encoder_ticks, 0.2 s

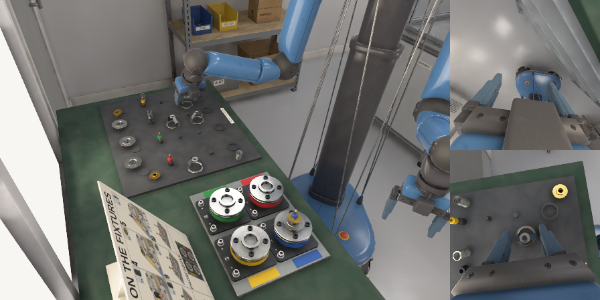R joints 40 2 107 -29 -102 -105, 297 -538 34, -26 -40 -88, -84 54 0, 58. L joints 4 9 105 0 -114 -4, 477 240 46, 0 0 -100, 0 -100 0, 94. Torso joints 725. Base. Camera 1133 81 704, -66 -36 -66, -49 87 2
2509,2067,3261,1722,882,849,58,2089,2147,3242,2048,754,2007,94,725,0,0,2048

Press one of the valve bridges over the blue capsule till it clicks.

2508,2065,3253,1723,890,854,18,2089,2147,3242,2048,754,2007,94,725,0,0,2048
